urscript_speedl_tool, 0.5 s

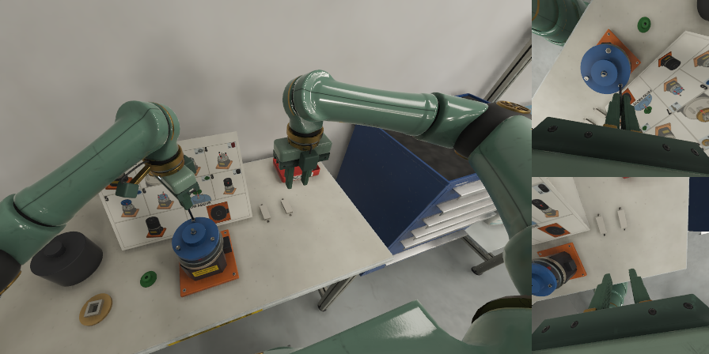R 75 369 342, 0 100 0, 96 0 29, 30. L -191 395 298, 1 100 1, -74 0 68, 4. Base. Camera 629, 0 72 70, 100 0 0

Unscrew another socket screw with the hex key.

speedl(in_tool([0.000, 0.000, 0.000, 0.00, 0.00, 0.00]), a=5) # right
rq_move(184) # right
speedl(in_tool([0.002, 0.001, 0.002, 0.00, 0.00, -1.44]), a=5) # left
rq_move(255) # left
set_base([0.000, 0.000, 0.000])
